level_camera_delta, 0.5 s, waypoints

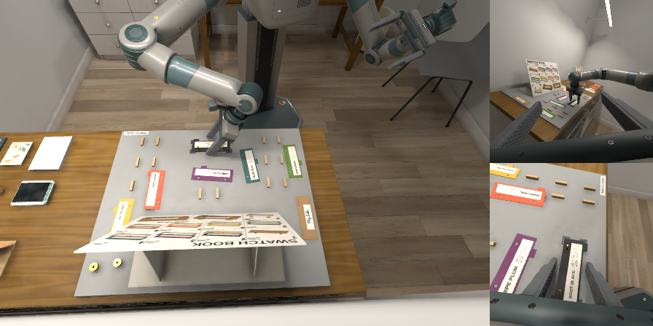R -110 695 499, -51 86 0, -5 -3 100, 62. L 450 438 704, -88 7 -47, -46 -39 80, 128. Base. Camera 722, 2 86 52, 100 -2 0

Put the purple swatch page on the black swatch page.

R504468486500502500500 L500500500500500500500
